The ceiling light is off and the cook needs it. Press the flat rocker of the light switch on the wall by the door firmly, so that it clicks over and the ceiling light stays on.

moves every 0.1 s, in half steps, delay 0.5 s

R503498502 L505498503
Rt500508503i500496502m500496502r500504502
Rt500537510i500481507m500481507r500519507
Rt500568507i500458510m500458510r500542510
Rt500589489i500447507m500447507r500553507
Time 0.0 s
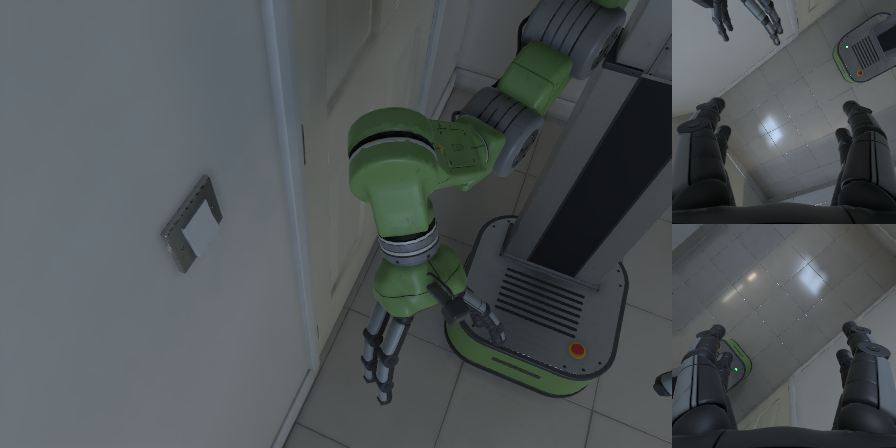C558 R530653303524587456410503457126t518426647i518574647m482574647r482426647e557642377 L580600284475596510584517552126t518574647i518426647m482426647r482574647e642579330

Rt500576476i500453502m500453502r500547502
Rt500543479
Ri500491499m500492499r500508499
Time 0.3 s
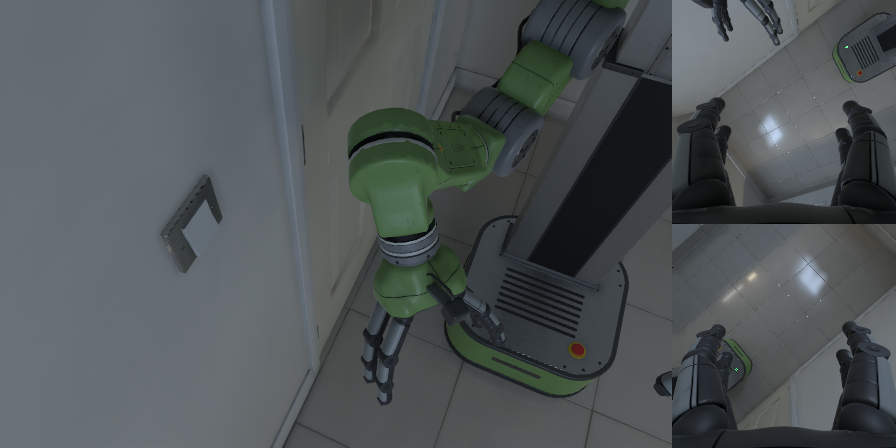C558 R530653302524587456410504457126t518428647i518573647m482573647r482427647e557642377 L580600284475596510584517552126t518574647i518426647m482426647r482574647e642579330

Rt499517488i500485498m500499499r500501499
Rt495506496i500471488m500491491r500509491
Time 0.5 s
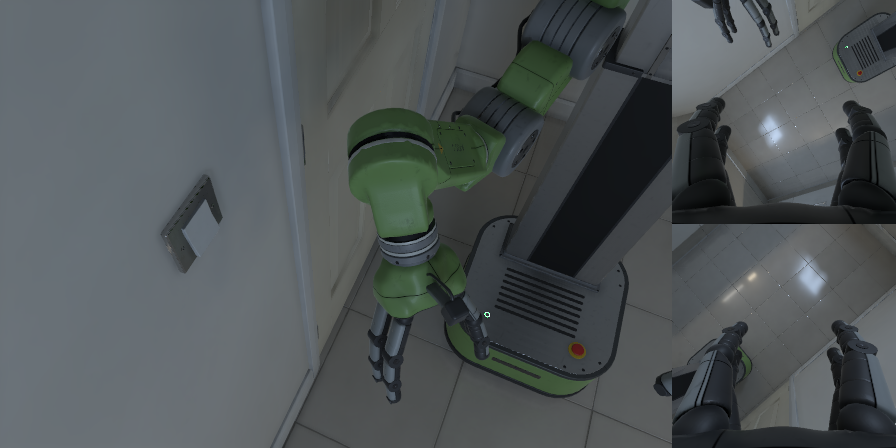C558 R530653302524587456410504457077t518463657i518556653m482556653r482444653e557642377 L580600284475596510584517552126t518574647i518426647m482426647r482574647e642579330

Rt488490503i500470472m500494474r500506474
Rt485483503i500478456m500497459r500503459
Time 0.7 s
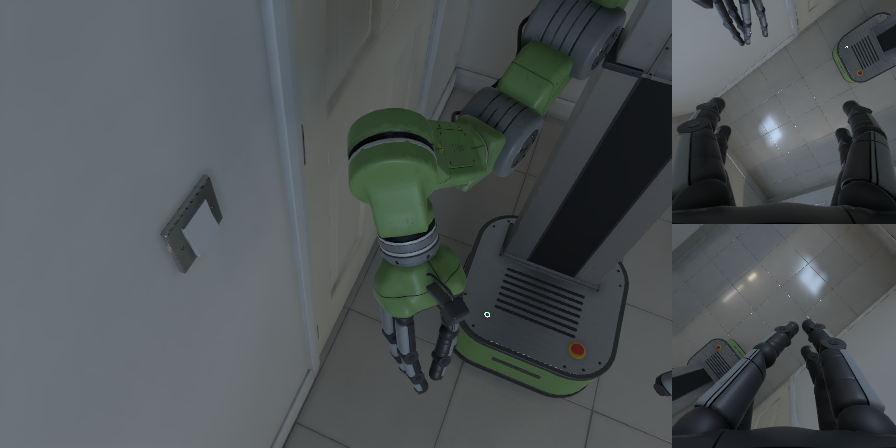C558 R530653302524587456410504457000t518520645i518529658m482518657r482482657e557642377 L580600284475596510584517552126t518574647i518426647m482426647r482574647e642579330

Rt488483502i500485457m500505462r500495462
Rt495490500i500497471
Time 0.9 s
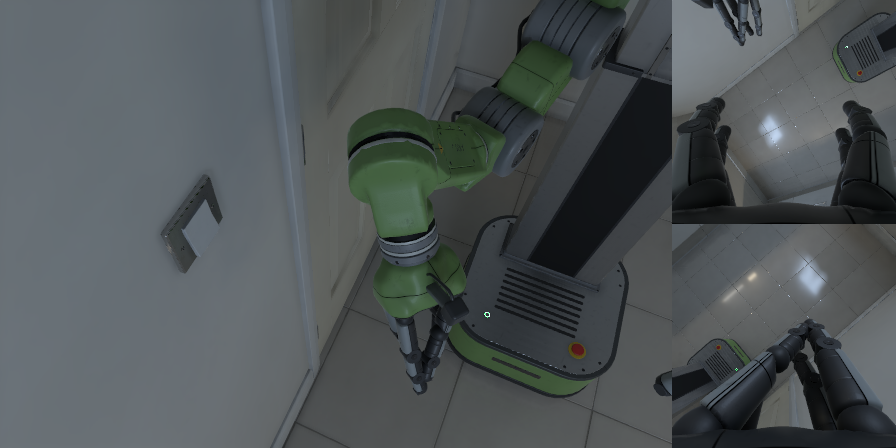C558 R530653302524587456410504457000t518522644i518531658m482512656r482488656e557642377 L580600284475596510584517552126t518574647i518426647m482426647r482574647e642579330

Rt497496499m500503493r500497493
Rt498496500i500502497m500502497r500498497
